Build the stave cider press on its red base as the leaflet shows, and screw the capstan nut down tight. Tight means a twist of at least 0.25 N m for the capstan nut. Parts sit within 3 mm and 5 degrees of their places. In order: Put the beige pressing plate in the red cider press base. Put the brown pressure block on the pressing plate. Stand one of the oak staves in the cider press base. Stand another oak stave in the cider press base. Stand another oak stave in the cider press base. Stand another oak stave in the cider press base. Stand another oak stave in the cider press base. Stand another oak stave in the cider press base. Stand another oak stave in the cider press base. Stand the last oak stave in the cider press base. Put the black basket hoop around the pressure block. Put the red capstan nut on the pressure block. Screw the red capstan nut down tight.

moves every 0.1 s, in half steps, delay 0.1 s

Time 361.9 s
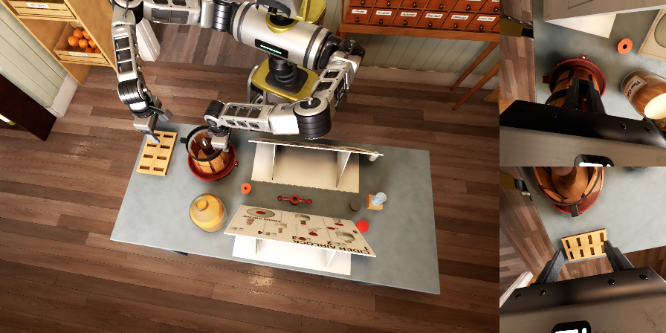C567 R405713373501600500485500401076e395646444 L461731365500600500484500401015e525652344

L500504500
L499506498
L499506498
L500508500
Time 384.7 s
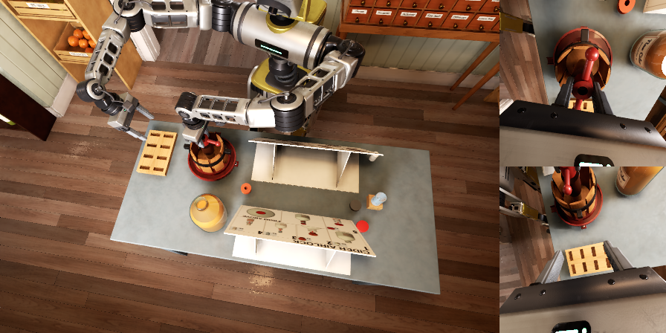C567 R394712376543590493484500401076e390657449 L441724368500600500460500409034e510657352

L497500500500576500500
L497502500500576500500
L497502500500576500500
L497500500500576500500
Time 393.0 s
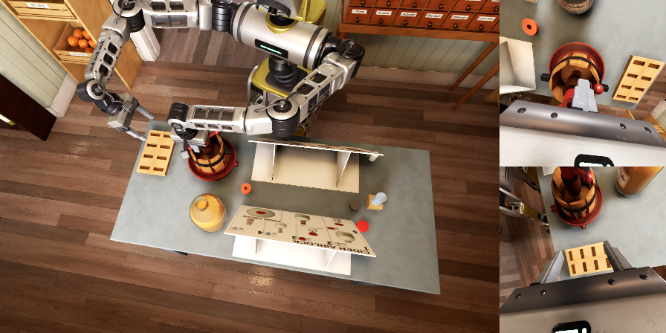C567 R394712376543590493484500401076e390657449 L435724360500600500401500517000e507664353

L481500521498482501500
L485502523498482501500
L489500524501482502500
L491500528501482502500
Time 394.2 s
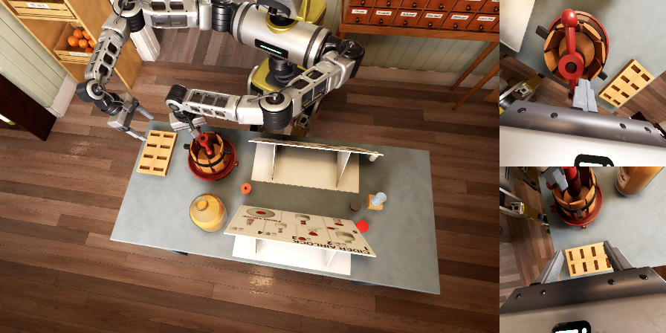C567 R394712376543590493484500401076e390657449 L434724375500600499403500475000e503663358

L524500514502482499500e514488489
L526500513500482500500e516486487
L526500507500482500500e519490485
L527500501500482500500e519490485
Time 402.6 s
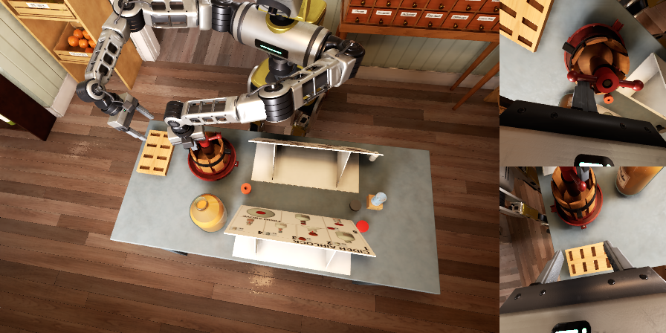C567 R394712376543590493484500401076e390657449 L432725363500600500598500520000e503656359

L490500526500478500500
L494500528501478502500
L499500527500480500500
L500500523500484500500
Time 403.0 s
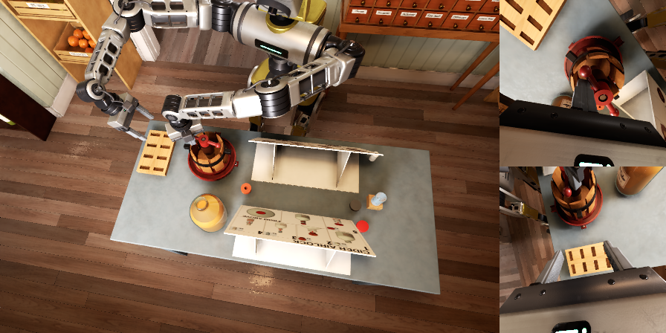C567 R394712376543590493484500401076e390657449 L431725368500600500593500536000e501656362

L501502517500488500500
L502502509500492500500
hold
hold
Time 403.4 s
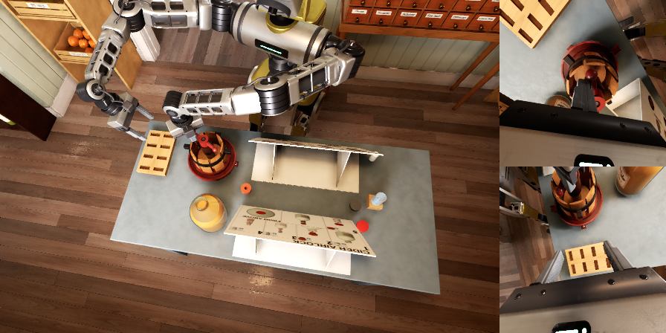C567 R394712376543590493484500401076e390657449 L431725371500600500590500544000e501655363

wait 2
L502494499
L500486497
L500478497
L500474497500500500518
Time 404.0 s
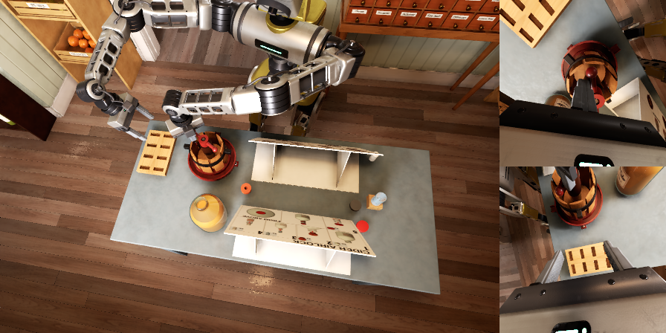C567 R394712376543590493484500401076e390657449 L431723371500600500590499544000e501654363

L502472496
L506474495500496500538
L513480497500484500500
L519488498500474500514
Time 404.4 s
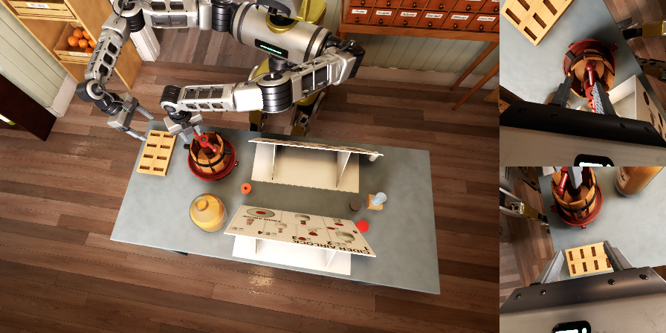C567 R394712376543590493484500401076e390657449 L432717370500600500589500546040e502651363

L523494497500470500500
L526498494500470500500
L526502494500470500500
L522504495500472500500
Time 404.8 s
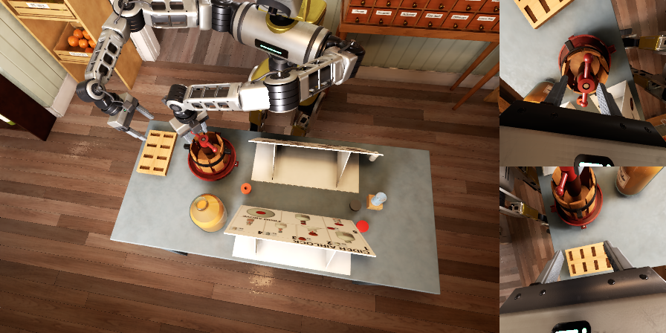C567 R394712376543590493484500401076e390657449 L437716369500600500576500565054e507647360

L517512499500480500500
L513522500500488500500
L506528501
L500530500
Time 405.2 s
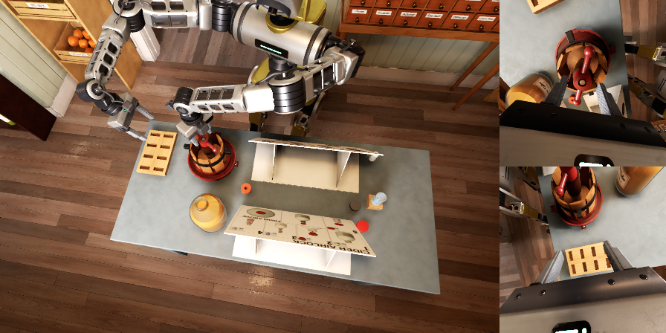C567 R394712376543590493484500401076e390657449 L441720369500600500567500575054e510645358

L499526498
L499520498
L500516500
L501510502
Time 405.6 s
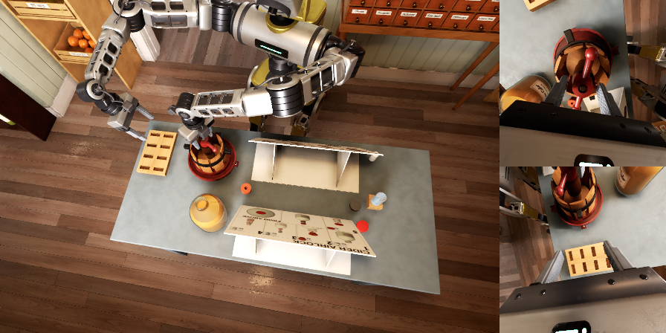C567 R394712376543590493484500401076e390657449 L441725369500600500567500574054e509648357

L501504502
hold
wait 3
L500500500500500500460
L499500498500500500460
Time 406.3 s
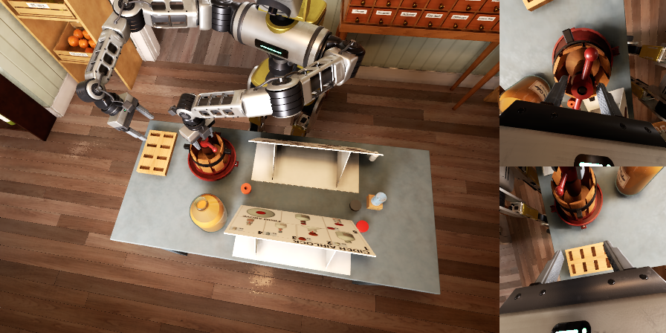C567 R394712376543590493484500401076e390657449 L441726369500600500567500574054e508649357

L499500498500500500463
L500500500
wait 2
L500500500500506500500
L500502500500520500500
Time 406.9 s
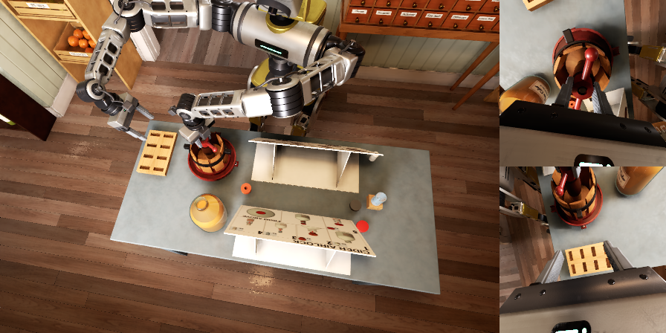C567 R394712376543590493484500401076e390657449 L441726369500600500567500574034e508649357

L500504500500538500500
L500504500500554500500
L500504500500562500500
L500504500500566500500
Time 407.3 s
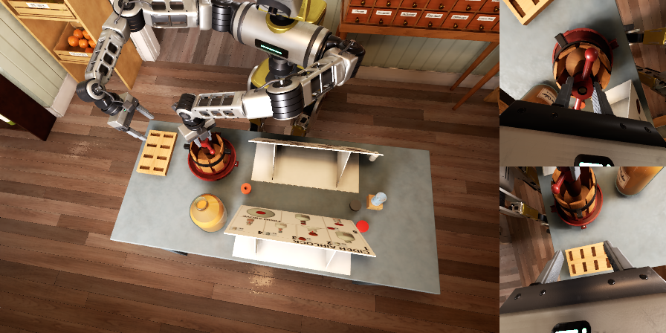C567 R394712376543590493484500401076e390657449 L441726369500600500584500554034e509650356

L500502500500566500500
L499502498500566500500
L499502498500566500500
L499502498500566500500
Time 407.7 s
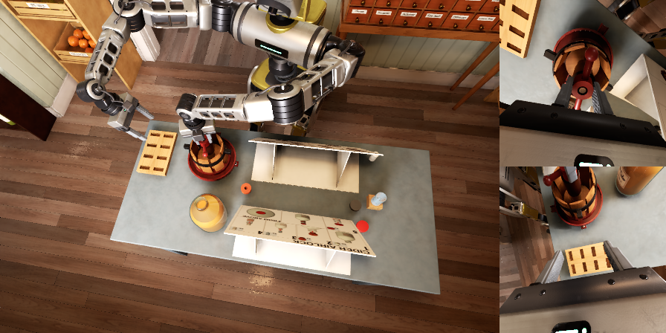C567 R394712376543590493484500401076e390657449 L441726369500600500600500508034e509653355

L499502498500566500500
L497502500500566500500
L497502500500566500500
L497502500500566500500
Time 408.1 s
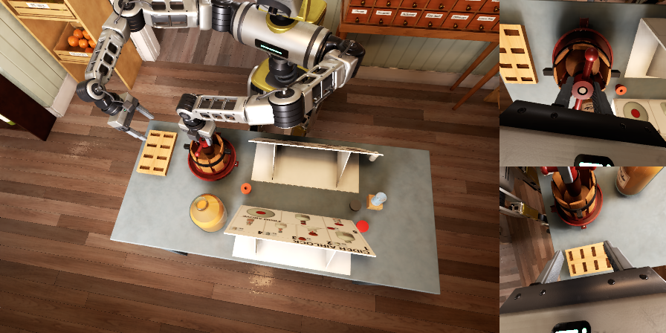C567 R394712376543590493484500401076e390657449 L441726369500600500591500459034e510655354

L497502500500566500500
L497502500500566500500
L497502500500558500500
L497502500500546500500
